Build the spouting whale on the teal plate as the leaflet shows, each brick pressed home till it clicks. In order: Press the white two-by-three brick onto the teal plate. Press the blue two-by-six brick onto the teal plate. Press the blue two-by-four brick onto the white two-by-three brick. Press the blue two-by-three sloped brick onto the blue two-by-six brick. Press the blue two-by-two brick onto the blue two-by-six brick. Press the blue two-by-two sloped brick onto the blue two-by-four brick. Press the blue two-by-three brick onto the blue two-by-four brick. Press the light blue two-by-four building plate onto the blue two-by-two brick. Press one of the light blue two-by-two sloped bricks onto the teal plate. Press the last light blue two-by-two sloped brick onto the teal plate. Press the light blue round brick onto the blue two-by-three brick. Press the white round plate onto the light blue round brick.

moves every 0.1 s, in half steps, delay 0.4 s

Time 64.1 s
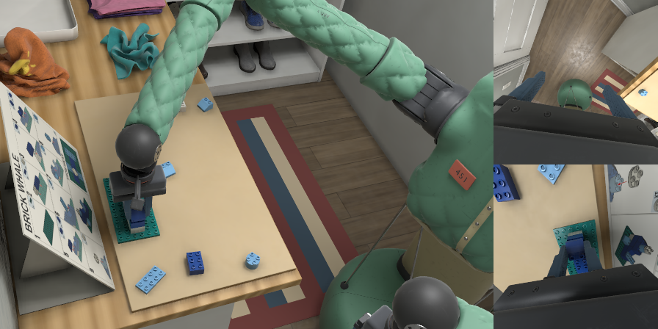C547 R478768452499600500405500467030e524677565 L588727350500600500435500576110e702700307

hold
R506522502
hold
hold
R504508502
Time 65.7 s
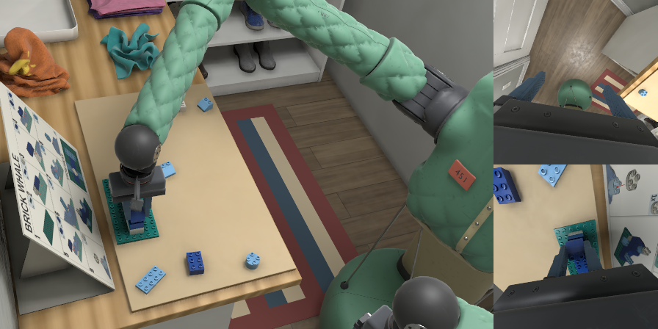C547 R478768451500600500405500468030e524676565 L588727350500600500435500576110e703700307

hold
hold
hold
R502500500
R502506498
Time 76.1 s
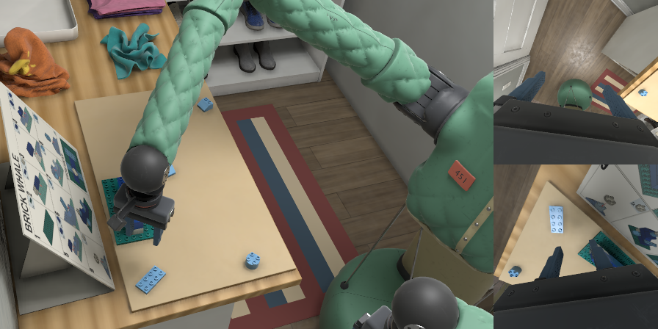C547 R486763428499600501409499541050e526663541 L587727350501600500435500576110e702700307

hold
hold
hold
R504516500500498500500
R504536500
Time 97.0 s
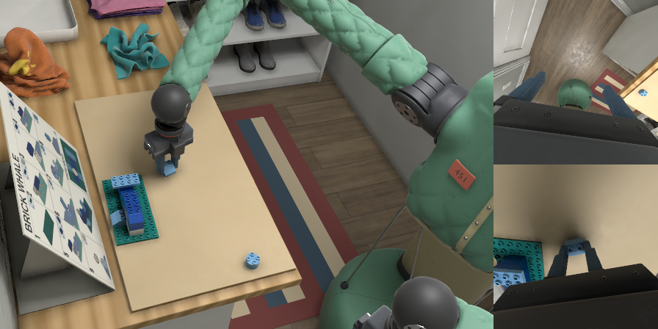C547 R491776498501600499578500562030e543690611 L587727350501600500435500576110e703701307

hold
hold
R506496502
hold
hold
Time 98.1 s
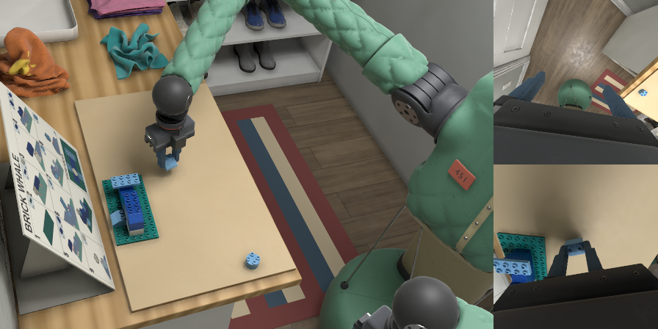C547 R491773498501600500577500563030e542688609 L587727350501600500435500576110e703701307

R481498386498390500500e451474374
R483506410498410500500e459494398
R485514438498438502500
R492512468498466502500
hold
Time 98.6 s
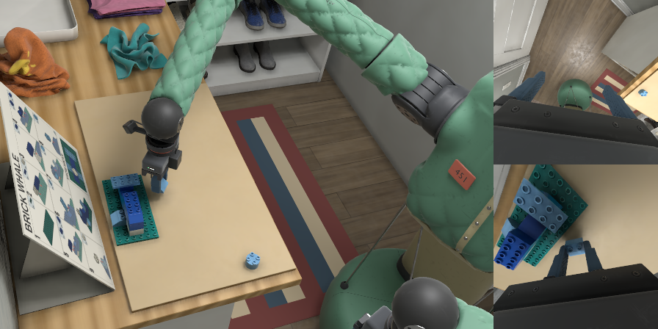C547 R486773473501600501508499600030e530676581 L587727350501600500435500576110e702701307

hold
R502496502
hold
hold
hold
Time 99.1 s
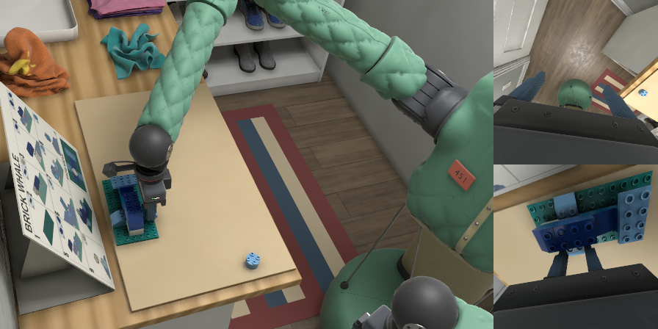C547 R484776461500600500468500595030e527676573 L587727350501600500435500576110e703700307

R500496502
hold
hold
hold
R496500498
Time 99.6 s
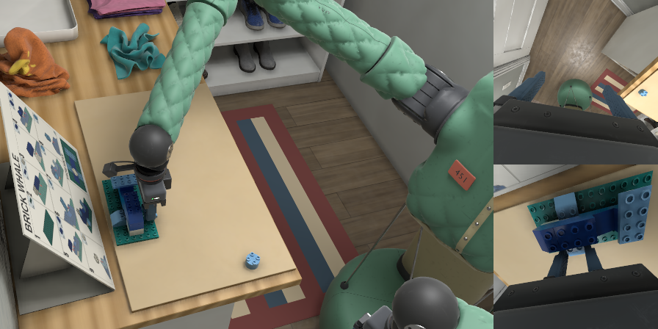C547 R483776461500600500468500595030e527676573 L587727350501600500435500576110e703700307

R490504496
R492506496
R500504496
R502500500
R500498506
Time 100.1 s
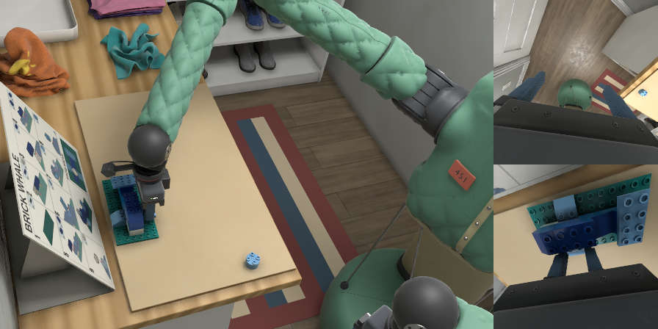C547 R482777461500600500468500595030e526676572 L587727350501600500435500576110e703700307

R502500504
R504504496
R504512496
R504518498
R504514500
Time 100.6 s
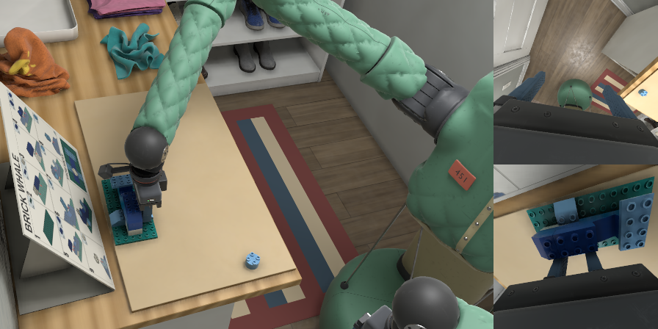C547 R481778461500600500468500595030e526677571 L588727350501600500435500576110e702700307

hold
hold
R502508502
R502500502500500500514
hold
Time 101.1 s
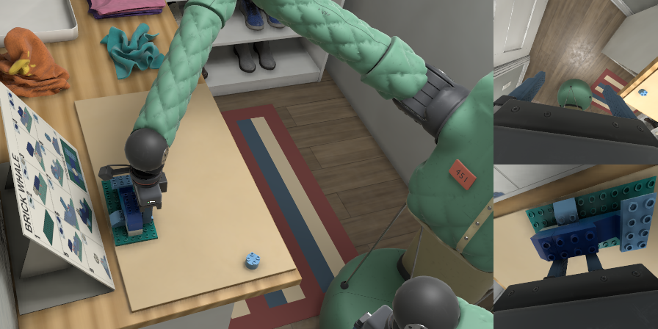C547 R481779460500600500468500595030e526677570 L587727350500600500435500576110e702700307

hold
R504498500
R504490500500500500506
R504468500
R508448498500498500500
R534454490500490500500
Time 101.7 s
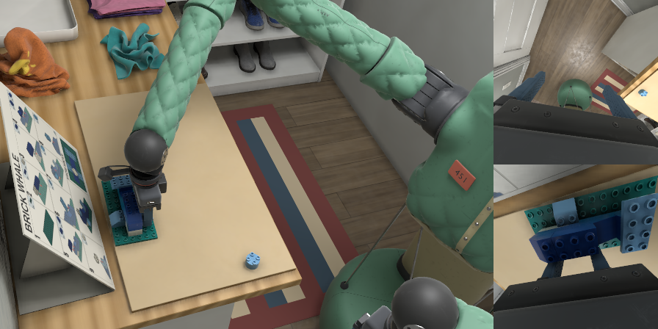C547 R481779460500600500468500595044e526677570 L587727350501600500435500576110e702700307

R562476477500482500500
R590488465500474500500
R612496455500468500500e494490464
R622496453500464500500e492490458
R624494455500462500500e494484452
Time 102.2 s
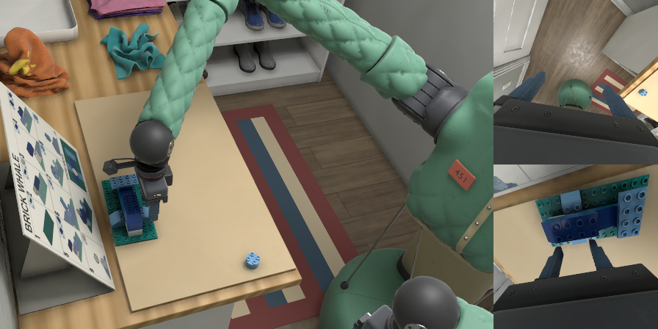C547 R488771458500600500461500592050e528673571 L588727350500600500435500576110e703700307

R622494455500462500500e493480446
R620498455500464498500e491482436
R616498455500466498500e491482432
R614498457500466500500e493484428
R590502467500474500500e493490436
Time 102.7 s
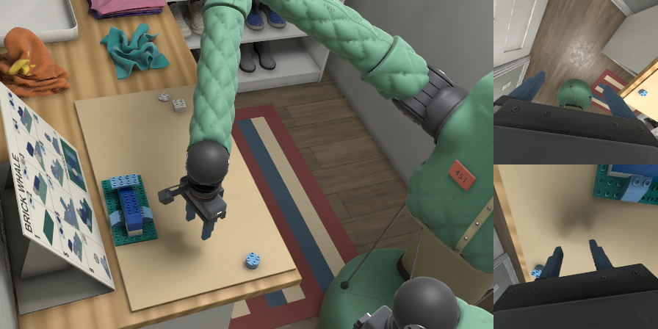C547 R519770445499600500433499574050e527668563 L587727350501600500435500576110e702701307

R558506477500482498500
R526504490
R508500498
hold
hold
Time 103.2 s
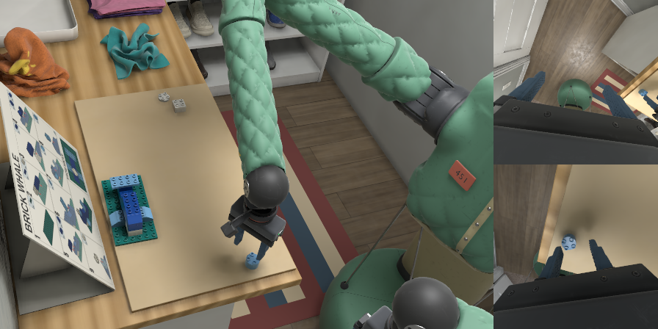C547 R544771436499600501416499554050e527663549 L588727350500600500435500576110e702700307

R500514498
R500530496498502500500
R500536498
R500530500
R502516502
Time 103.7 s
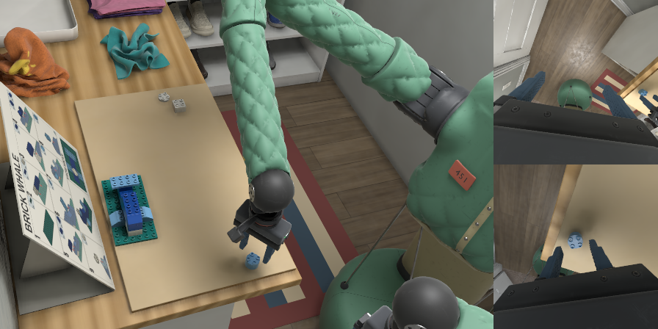C547 R545773435500600501416500554050e526663548 L588727350500600500435500576110e702700307

R502504502
hold
hold
R502498500500500500460
R502498500500500500460
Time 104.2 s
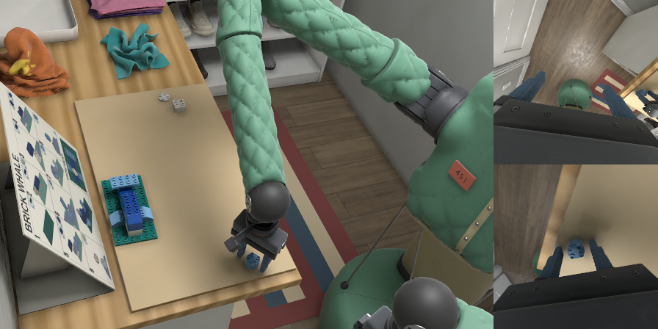C547 R544780435500600500416500554050e525666546 L587727350501600500435500576110e702700307

R500498500500500500460
R500496500500500500460
R502496502500500500490
R502498502500500502490
R502494502500500502490
R502468500
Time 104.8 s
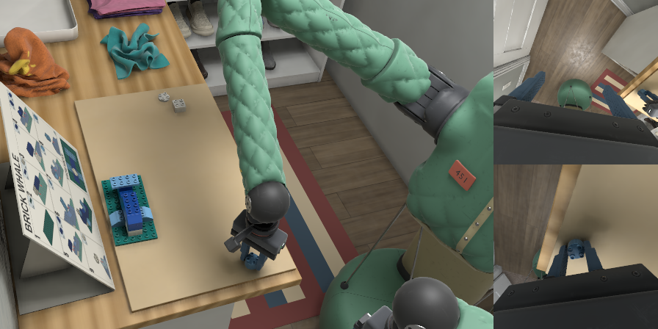C547 R544780434500600500416500554030e525666546 L588727350500600500435500576110e702700307

R502448500
R502458502
hold
R500496500
hold
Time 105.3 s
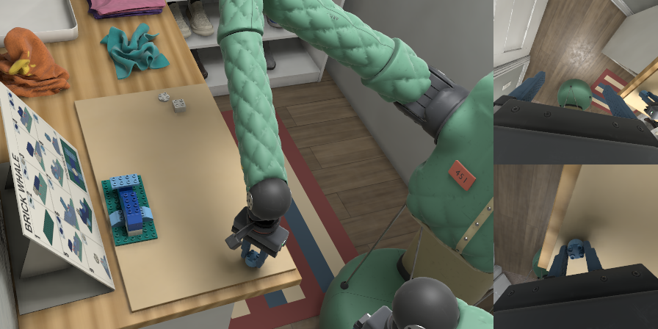C547 R544775434500600500416500554030e526663547 L587727350501600500435500576110e702700307

hold
hold
R492472504500504500500e498506506
R476446510500508500500
R446434521500516500500
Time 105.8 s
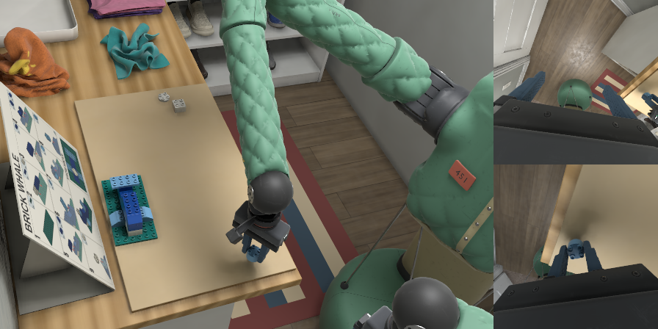C547 R544773435500600500416500554030e527662548 L587727350501600500435500576110e702700307

R414440529500524500500
R394464539502530500500e500518542
R382488543502532500500
R380500543500532500500
R380496541500534502500
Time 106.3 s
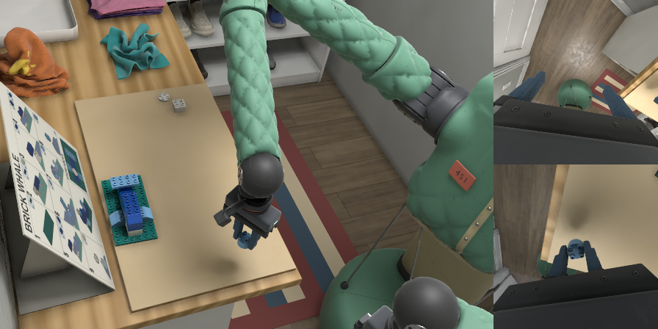C547 R533761438500600500423500564030e529662558 L588727350500600500435500576110e702700307

R382494539500534502500e492522508
R382494537500532502500e490522500
R386498535502532502500e488518490
R394498533502530502500
R418506525500524502500
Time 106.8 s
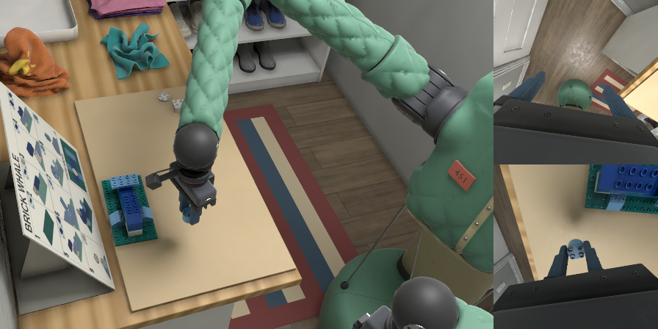C547 R500759450501600500446501584030e529668569 L587727350501600500435500576110e702700307

R446514517500516502500
R476510508
R496502502500502502500
hold
hold
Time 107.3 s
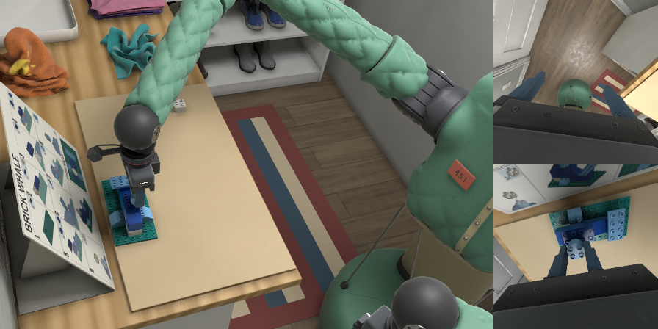C547 R475761458501600500468500595030e527672569 L587727350501600500435500576110e703700307

hold
hold
R504496498
R504494496
hold
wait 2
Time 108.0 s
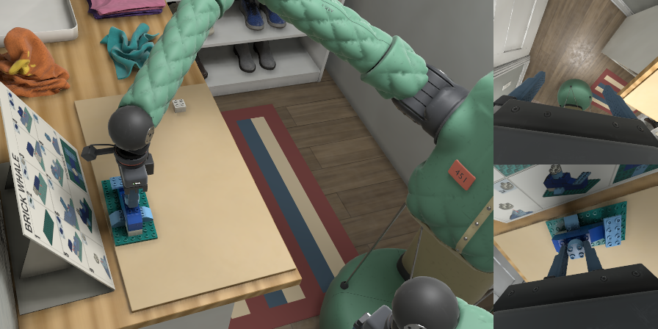C547 R474762458500600500469500595030e527672569 L587727350501600500435500576110e703700307

R502500502
R500502502
R500502502
R500500502
R500498500
R500496496
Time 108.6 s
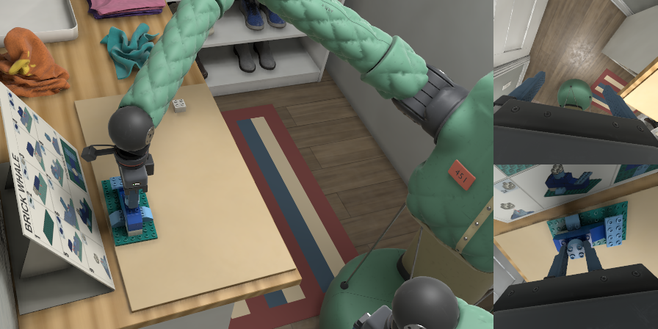C547 R474763458500600500469500595030e527672569 L587727350501600500435500576110e703700307

R506496496
R510498500
R506498504
R500500508
R498508504
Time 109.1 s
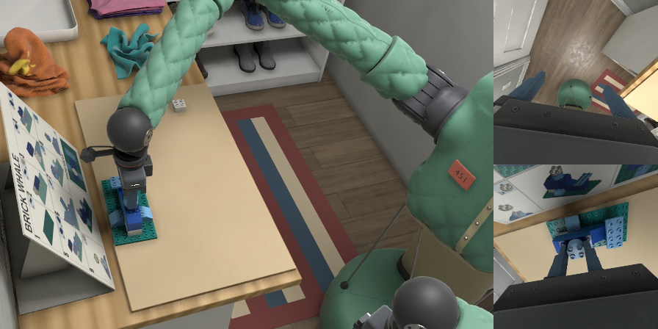C547 R473763457500600500469500595030e527672568 L587727350501600500435500576110e703700307

R498516500
R500516498
hold
hold
R502504500
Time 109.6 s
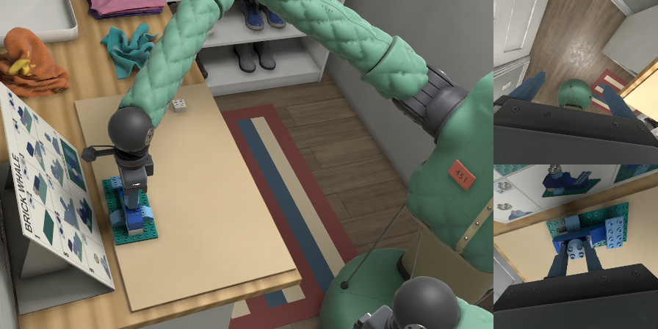C547 R474764458500600500469500595030e527672568 L588727350500600500435500576110e702700307

R502496500500500500514
hold
hold
R504494500
R504488500500500500506
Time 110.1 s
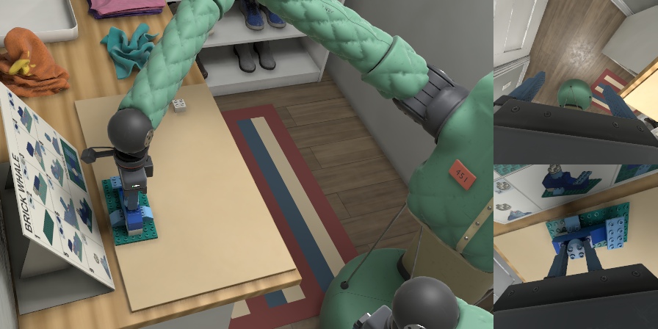C547 R474764458501600500469500595030e527672568 L587727350501600500435500576110e702701307

R502470502
R502454508500504502500
R504460534500512502500
R507478564500520500500
R509492596500532500500e517526572
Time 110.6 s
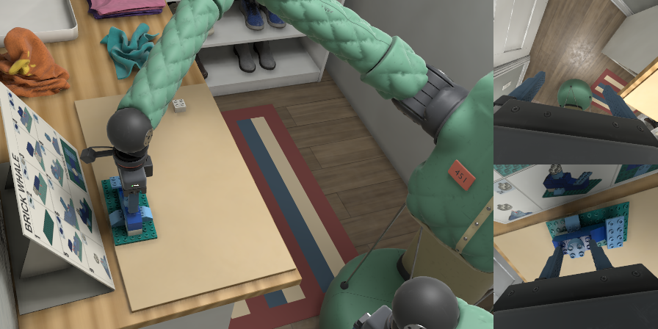C547 R473762458501600500469500595050e527671569 L587727350501600500435500576110e703700307

R511496618500540500500e525538592
R511498628500544500500e533546602
R513496630502544500500e535562602
R513496630502544498500e539574602
R511496626502542498500e541588596
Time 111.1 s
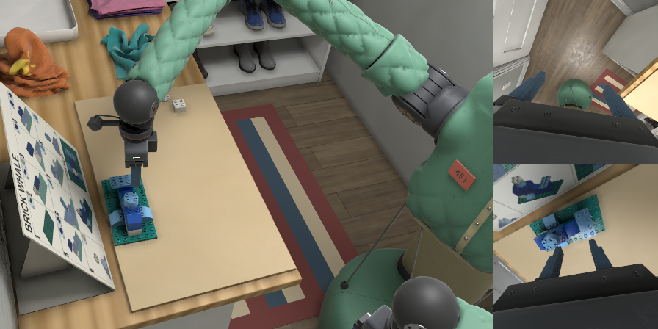C547 R475757478500600500492500600050e534675589 L587727350501600500435500576110e702700307

R511496618502540500500
R511496606502536500500
R509494600502534500500
R511494596502532500500
R511494592502530500500e530624528
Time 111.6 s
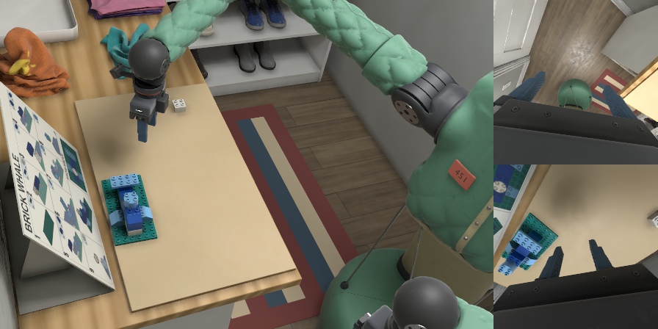C547 R478757512500600499531501595050e547701619 L588727350500600500435500576110e703701307

R513496600502534498500e540598530
R513496612502538498500e544586526
R513514620502540500500e550598522
R509550614502538500500e556600517
R507576602504534500500e558586517
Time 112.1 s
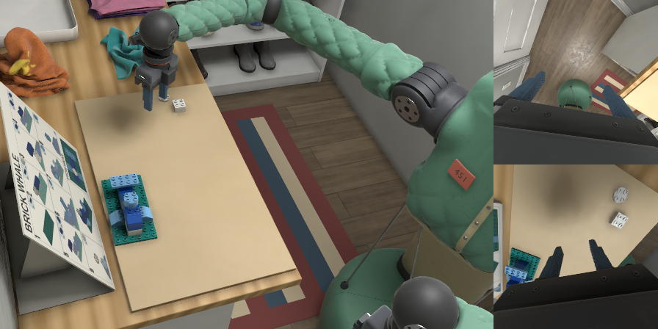C547 R480756537500600499558501581050e557739631 L587727350501600500435500576110e703701307

R505566570504524500500e546540520
R504538536502512500500e528500520
R504512514e508486510
R504500504
hold
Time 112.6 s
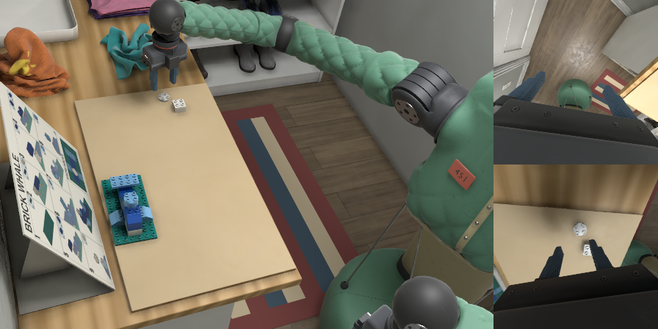C547 R482770564500600499581500559050e573764636 L587727350501600500435500576110e703701307

hold
hold
R502518500500502500500e502484508
R502536500500504500500e508472516
R502542500e508470516
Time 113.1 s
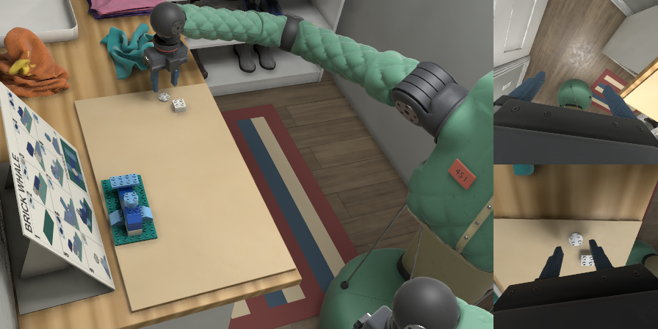C547 R482771566500600500582500558050e575763638 L587727350501600500435500576110e702701307

R502534500e506470514
R502522500e500476508
R502508500
hold
hold
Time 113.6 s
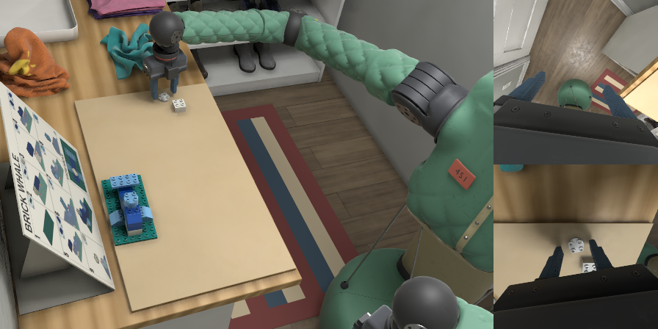C547 R482780566501600500583499556050e578759641 L587727350501600500435500576110e703701307

R504496500500500500460
R504496500500500500460
R502496500500500500460
R502496500500500500465
R502492500
R502470500
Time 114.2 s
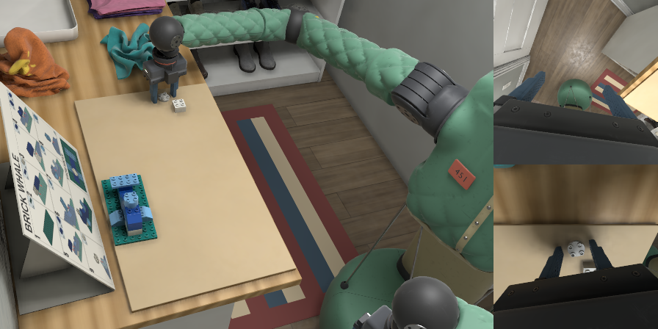C547 R482782566501600500583499556035e578758642 L587727350501600500435500576110e703701307

R502448500
R502458500
R504484500
hold
hold
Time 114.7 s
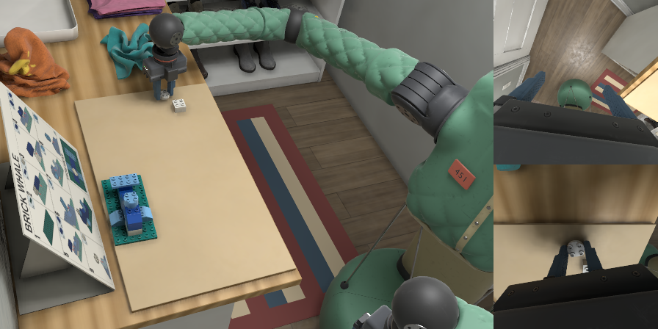C547 R482776566501600500583500556031e577757642 L587727350501600500435500576110e703701307

R502470500e488472500
R502440494e480450500
R500412468500502502500e462436490
R499406438500504500500e442428477
R497434406500506500500e432420467
R495474384500508500500
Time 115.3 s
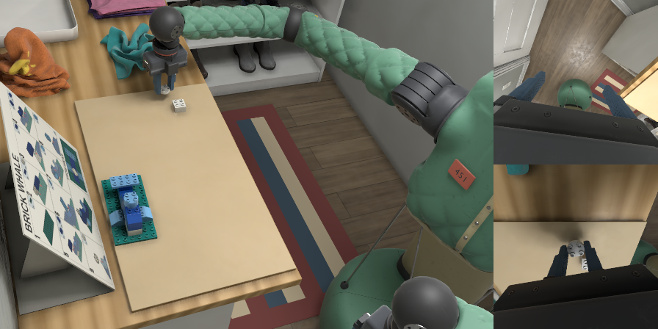C547 R482771566501600500583500556031e575753642 L587727350501600500435500576110e703701307

R493494376500510500500
R491498376498510500500
R493498374498510500500
R495498376498510502500
R495498376498510502500
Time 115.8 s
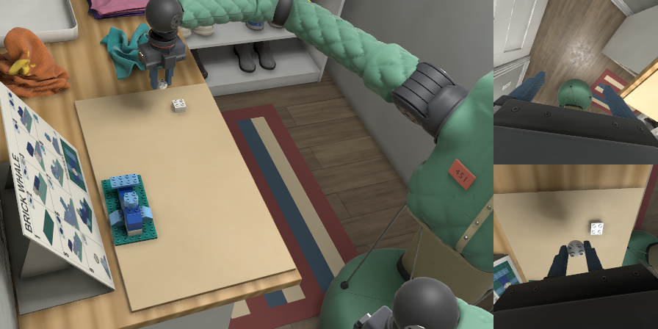C547 R480756544501600501586499552030e559732633 L587727350501600500435500576110e702701307

R495498374498508500500
R495498370498508500500
R493498372500510502500e439418391
R491494378498510502500
R491492380498510500500
